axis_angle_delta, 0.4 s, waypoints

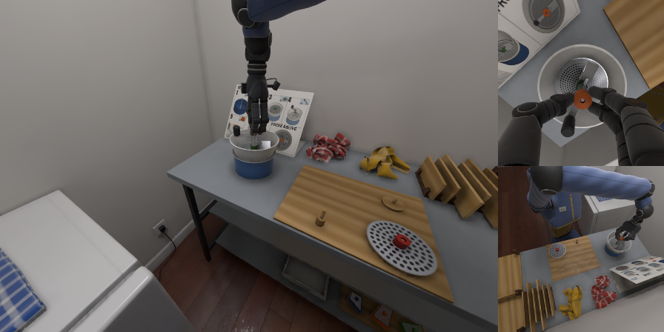R 718 156 185, -2 2 -100, -85 -53 0, 22, tips 0 -22 176, 15 21 178, -15 23 177. Base. Head 15 35. Camera 141 22 427, 79 21 -58, 26 -97 0

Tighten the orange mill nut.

position: -0.2 -0.1 0.0; rotation: 0.00 0.00 -1.00 38.1; gripper: 0.7; thumb: 0.0 2.0 -0.9; index: 0.0 -1.5 -0.6; middle: 0.0 -1.6 -0.6
base: 0.0 0.0 0.1
